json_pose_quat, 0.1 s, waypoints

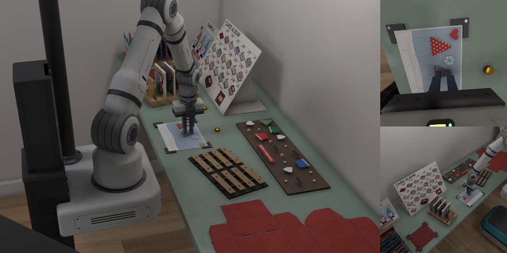R 382 374 21, 0 1 -100, 100 0 0, 14. Base. Camera -108 -1360 1035, 24 84 -48, 96 -28 0
{"arm": {"position": [0.382, 0.374, 0.021], "rotation": [0.002, -0.706, -0.708, -0.004], "gripper": 0.014}, "base": [0.000, 0.000, 0.000]}

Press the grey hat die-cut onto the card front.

{"arm": {"position": [0.382, 0.374, 0.013], "rotation": [0.001, -0.709, -0.705, -0.004]}}
